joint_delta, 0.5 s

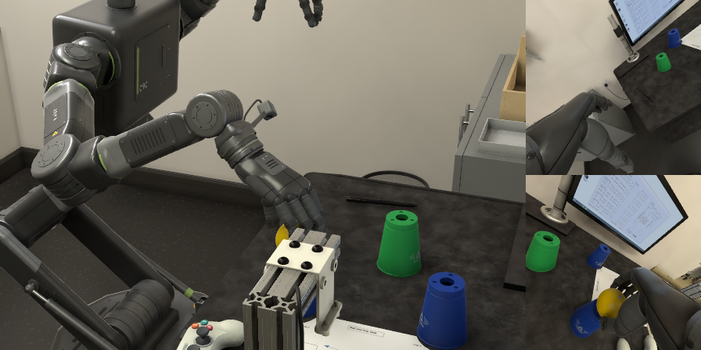R joints 72 59 -36 77 -129 73 -159, 623 -506 130, 17 -5 -98, 95 -26 18, 53, tips 15 14 124, 21 81 125, 4 82 125, -12 78 122, -27 80 109. L joints 138 10 -84 88 94 -97 79, 435 -47 329, 0 0 -100, -100 0 0, 96, tips 15 12 123, 21 -106 124, 4 -106 125, -13 -107 122, -28 -104 102. Torso joints 217. Camera 992 -1503 767, -35 82 -45, 93 38 -2

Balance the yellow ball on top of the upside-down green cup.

R517496499497500514496486t500508499i500493499m501493500r500496500l500496500
